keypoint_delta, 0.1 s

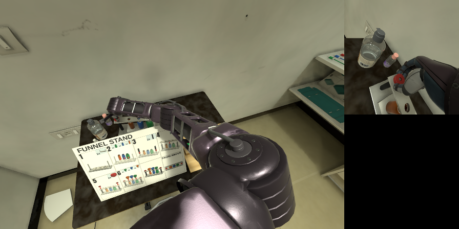R -309 611 442, 0 100 -1, -65 1 76, 21, tips 13 23 104, 20 56 105, 5 56 104, -8 33 50, -18 33 45. Base. Head -42 52. Camera 742, 0 79 61, 100 0 0

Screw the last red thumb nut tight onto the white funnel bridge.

R499500499479500509521499497t501511498i499495499m500495498r500501499l500501498 B500500500 E500500
